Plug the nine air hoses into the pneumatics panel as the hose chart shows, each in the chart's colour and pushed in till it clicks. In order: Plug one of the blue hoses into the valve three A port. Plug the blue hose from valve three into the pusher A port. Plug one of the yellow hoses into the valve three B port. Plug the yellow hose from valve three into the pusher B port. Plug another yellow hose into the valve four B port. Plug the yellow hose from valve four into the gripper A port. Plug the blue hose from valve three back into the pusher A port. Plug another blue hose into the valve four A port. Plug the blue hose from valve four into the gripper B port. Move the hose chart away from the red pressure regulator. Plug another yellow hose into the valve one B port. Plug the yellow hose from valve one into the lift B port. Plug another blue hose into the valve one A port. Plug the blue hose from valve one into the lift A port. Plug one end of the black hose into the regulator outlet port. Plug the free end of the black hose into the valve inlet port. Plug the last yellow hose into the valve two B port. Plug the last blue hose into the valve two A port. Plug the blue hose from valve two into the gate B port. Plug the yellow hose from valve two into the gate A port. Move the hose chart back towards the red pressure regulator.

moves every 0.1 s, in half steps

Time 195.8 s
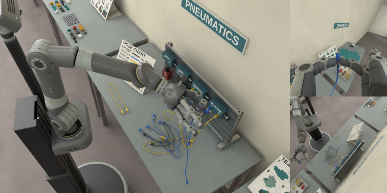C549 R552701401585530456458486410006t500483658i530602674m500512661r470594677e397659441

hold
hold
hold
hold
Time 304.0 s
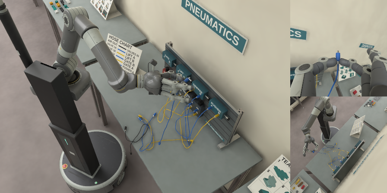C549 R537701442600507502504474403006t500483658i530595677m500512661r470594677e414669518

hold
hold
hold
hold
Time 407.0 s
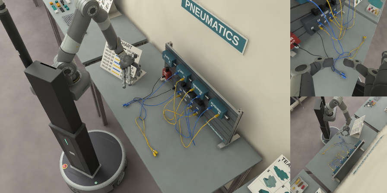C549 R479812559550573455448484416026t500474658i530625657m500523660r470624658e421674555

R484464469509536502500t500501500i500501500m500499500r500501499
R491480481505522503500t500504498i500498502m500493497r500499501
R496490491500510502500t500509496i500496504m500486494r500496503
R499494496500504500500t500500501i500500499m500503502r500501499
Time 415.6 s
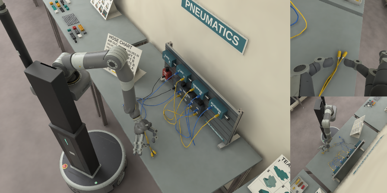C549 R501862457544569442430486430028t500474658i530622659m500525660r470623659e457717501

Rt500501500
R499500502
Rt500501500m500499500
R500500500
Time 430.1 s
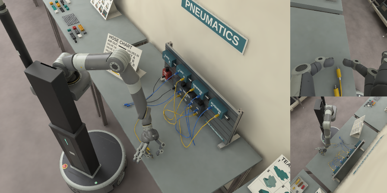C549 R506862436522569431410486458023t500476658i530625657m500522660r470625657e460723502

R480498529500490502500
R467498553502480500500e486472493
R455498570502472501500e483470488
R449498578502470501500e484472492
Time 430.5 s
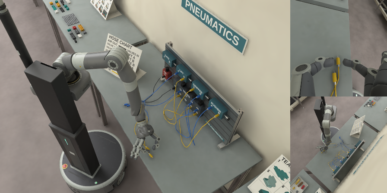C549 R499862447530570435417486446023t500476658i530625657m500522660r470625657e458717501

R453498577504472501500e486478491
R464500556502480501500
R479500532502488500500
R490502517502492500500
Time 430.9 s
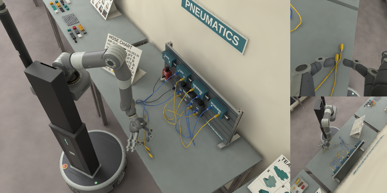C549 R491862460540571442427486433023t500476658i530625657m500522660r470625657e456714500

R496502507
R499500502
hold
hold
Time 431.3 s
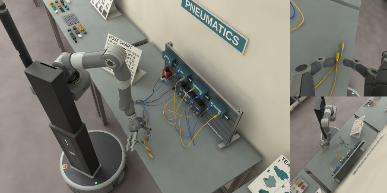C549 R491862461541571443428487432023t500476658i530625657m500522660r470625657e456714500

R505510495500504500500
R510522489500506500500
R515536486500508500500
R515542484500510500500
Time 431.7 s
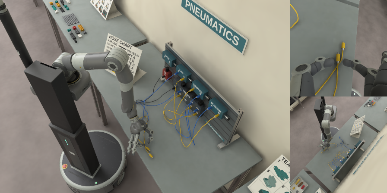C549 R493868459538571441425487435023t500476658i530625657m500522660r470625657e458719500

R508540490
R503530495
R497520497
R495510497
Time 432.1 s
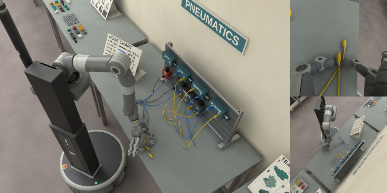C549 R494874457537571440424487437022t500476658i530625657m500522660r470625657e461726500

R496506499
hold
hold
Rt500503500m500496500
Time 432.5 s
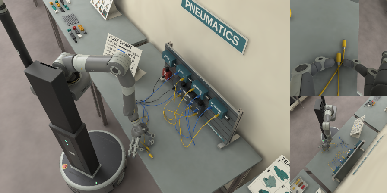C549 R494874457537571441424487437022t500476657i530625657m500522660r470625657e461726499

Rt500504500m500495500
hold
Rt500503501m500495500
Rt500503501m500495500
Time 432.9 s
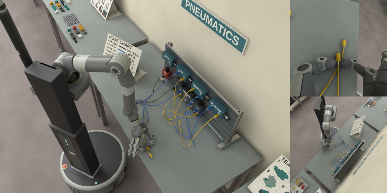C549 R494874457537571441424487437013t500480657i530625657m500516660r470625657e461726499

Rm500495500
Rt500503500m500495500
Rt500498501m500495500
Rt500498500m500494499
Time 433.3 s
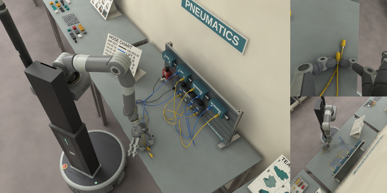C549 R494874457537571441424487437008t500481657i530625657m500512661r470625657e461726499

Rm500494499
Rt500504498i500499501m500492495r500498501
Rt500513494i500494505m500481487r500495504
Rt500521489i500493506m500471477r500493506
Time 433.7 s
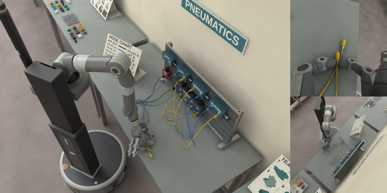C549 R494874457537571441424487437006t500481657i530622659m500510660r470622659e461726499

Rt500523487i500492506m500468474r500492506
R498502500t500523486i500492506r500492506
R498494499i500492506m500467473r500492506
R498484499t500523485i500492505m500466473r500492505e493484497
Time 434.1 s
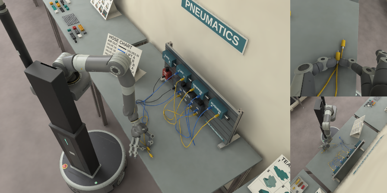C549 R493873457537571441424487437005t500482658i530612667m500511661r470613666e460726499

R500464500t500522486i500492505m500467475r500492505e486466501
R500448500t500519488i500492505m500471479r500492505e481450507
R500452502t500516491i500492505m500476484r500492505
R500464500t500513492i500492505m500480486r500492505
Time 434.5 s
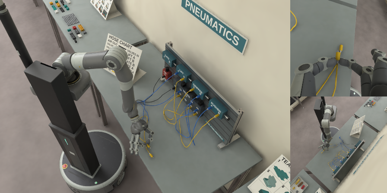C549 R493863457537571441424487437005t500482659i530603672m500511662r470603672e457717500

R500482500t500512493i500491504m500481488r500491504
Ri500493503r500492504
hold
hold
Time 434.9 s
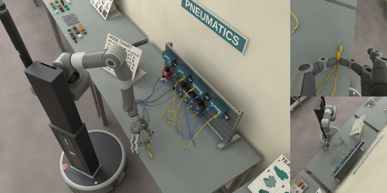C549 R494862457537571441424487437005t500482659i530595676m500511662r470595676e456714501

R485510499500506500500
R471524499500512500500
R463538499500514500500
R463544499500514498500
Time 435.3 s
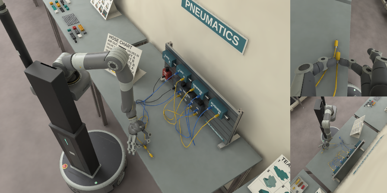C549 R487868457532571438419487443005t500482659i530595676m500511662r470594677e458719501

R475542500498510499500
R492534500t500509494m500486491
R498518500500500502500t500503498m500495497
Rt500499500m500501500e498502490
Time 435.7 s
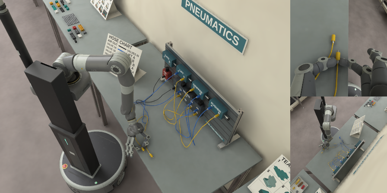C549 R485874457530571436417487446005t500482659i530595676m500511662r470594677e461726501

Rt500497500m500502500
R500502500500500500500t500496500m500504500
Rt500495500i500502499m500506500r500502499
R500502502t500490500i500515492m500511499r500516491
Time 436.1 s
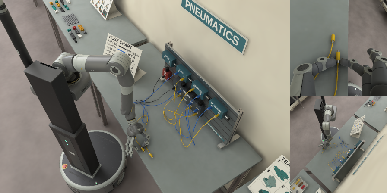C549 R485874457530571437417487446012t500480658i530596676m500515662r470595676e461726499

Rt500492500i500520489m500508499r500517491
Rt500493500i500520488r500517490
Ri500515489m500502499r500516489
Ri500510492r500514490
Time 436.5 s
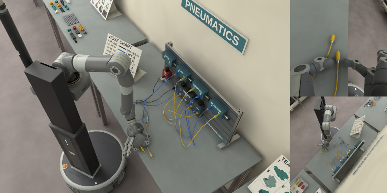C549 R485874457530571437417487446025t500474657i530619662m500522660r470617664e461726499

Ri500507494r500510492
R502498501t500498501
R502482501t500499501i500502498r500502498
R506466499t500500501r500503497
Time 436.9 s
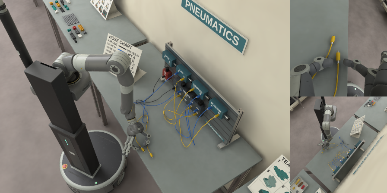C549 R485871457530571437417487446026t500473658i530624658m500522660r470622660e460724500

R523454484498496500500t500502500i500501499
R543454471498490500500t500503500
R544466471498490499500r500504496
R534482480498494499500
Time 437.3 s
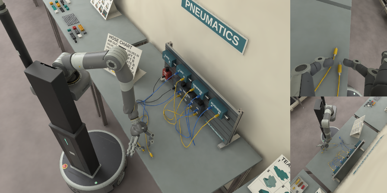C549 R493863452534570437420486441024t500475658i530624657m500522660r470622659e457717500

R518492490
R509494496500498500500
R501498498
R500500498
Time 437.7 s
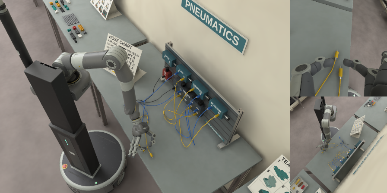C549 R495862451535570438421486440024t500475658i530624657m500522660r470622659e457716500

R500500500
hold
hold
R505506495500506500500
R510514489500514500500e509518504
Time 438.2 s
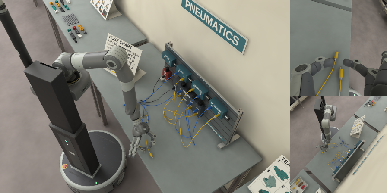C549 R496863450533570437419486443024t500475658i530624657m500522660r470622659e457717500

R517526484500522500500
R520534481500528500500
R519538485500522500500
R511538493500512500500
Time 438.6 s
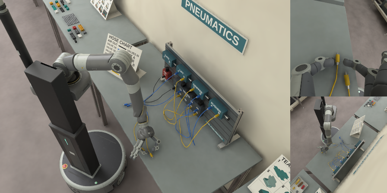C549 R500871446522570432411486457024t500475658i530624657m500522660r470622659e462725503

R503530497
R500520500
R498510500500500500500
R498504500
